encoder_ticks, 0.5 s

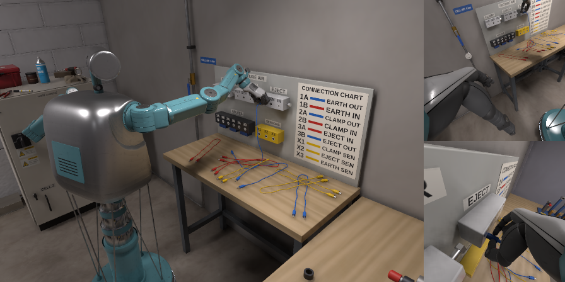R joints 95 28 -61 39 26 -96 115, 682 -472 315, 45 -6 -89, -28 -96 -7, 6, tips 17 32 107, 18 61 110, 6 45 63. L joints -20 54 49 128 101 -87 1, 307 350 230, -17 -38 -91, -91 42 0, 96, tips 15 12 123, 21 -106 124, 4 -106 125. Torso joints 316. Base. Camera -717 -1038 790, 77 49 -41, 51 -86 -6
3133,2370,1355,2491,2343,957,3353,6,17,32,107,18,61,110,6,45,63,1818,2665,2602,3506,3195,1063,2063,96,15,12,123,21,-106,124,4,-106,125,316,0,0,2048

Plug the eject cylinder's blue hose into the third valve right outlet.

3133,2381,1358,2515,2345,939,3355,8,18,31,107,18,64,109,6,44,73,1818,2665,2602,3506,3195,1063,2063,96,15,12,123,21,-106,124,4,-106,125,316,0,0,2048
